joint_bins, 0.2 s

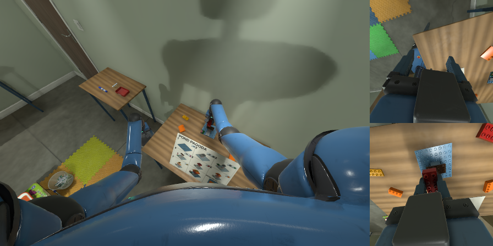R joints 8 35 40 0 -75 28, 608 -294 885, 0 -1 -100, -59 -80 1, 30. L joints 1 17 76 0 -93 23, 538 220 925, -1 0 -100, 41 -91 0, 84. Torso joints 841. Base. Camera 98 -10 1752, 52 -7 -85, -14 -99 0

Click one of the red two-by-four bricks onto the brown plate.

128 128 129 128 127 128 47 128 128 128 128 128 128 229 128 128 128 128
